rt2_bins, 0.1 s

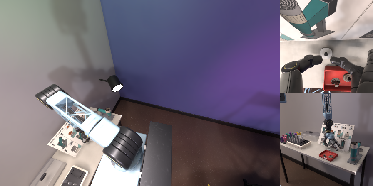R 590 -182 41, 0 0 -100, -15 -99 0, 21, tips 0 -23 158, 30 125 157, 0 21 160, -30 125 157. Camera -42 125 1234, 15 -67 -73, -98 -21 0

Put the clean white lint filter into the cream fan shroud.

0 128 128 123 128 128 128 219 128 128 128 128 128 128 128 128 128 128 128 128
